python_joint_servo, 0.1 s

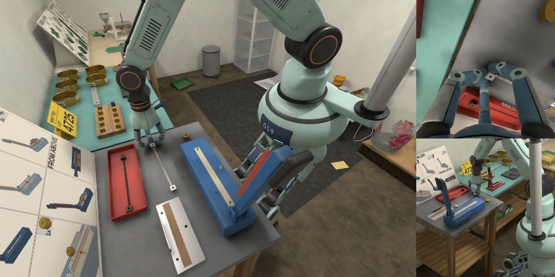R joints 22 38 98 7 35 -109, 453 -198 15, 0 0 -100, 15 99 0, 8, tips 0 -5 143, 15 5 145, -15 5 145. Torso joints 218. Base. Camera 586 342 498, -42 -61 -67, -81 58 -2
arm.servo_j([0.387, 0.660, 1.713, 0.116, 0.611, -1.899])
arm.gripper.move(0.008)
arm.move_thumb(0.000, -0.005, 0.143)
arm.move_index(0.015, 0.005, 0.145)
arm.move_middle(-0.015, 0.005, 0.145)
torso.move(0.218)
base.move(0.000, 0.000, 0.000)

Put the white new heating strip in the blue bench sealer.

arm.gripper.move(0.033)
arm.move_thumb(0.000, -0.023, 0.145)
arm.move_index(0.024, 0.013, 0.146)
arm.move_middle(-0.024, 0.013, 0.146)
